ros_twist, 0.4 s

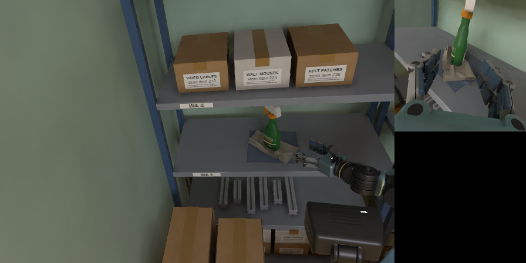R 126 569 104, 12 98 -17, 99 -13 -1, 79. Camera -683 70 958, 43 66 -62, 77 -62 -12

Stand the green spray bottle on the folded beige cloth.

finished: true
